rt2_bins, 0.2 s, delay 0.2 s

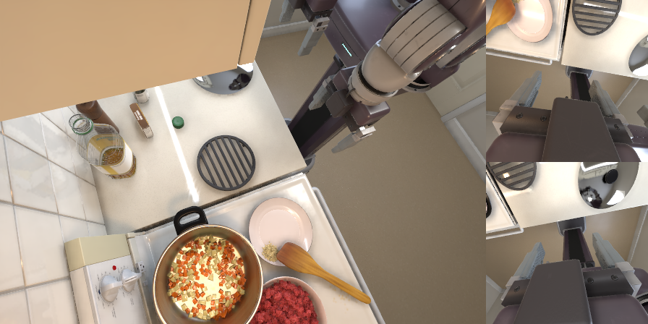R 286 13 298, 0 0 -100, 0 -100 0, 94. L 328 254 297, 0 0 -100, 0 -100 0, 94. Camera 643 380 706, -26 -25 -93, -91 38 16

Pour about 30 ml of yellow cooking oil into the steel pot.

0 128 127 113 128 128 128 0 129 128 113 128 128 128 0
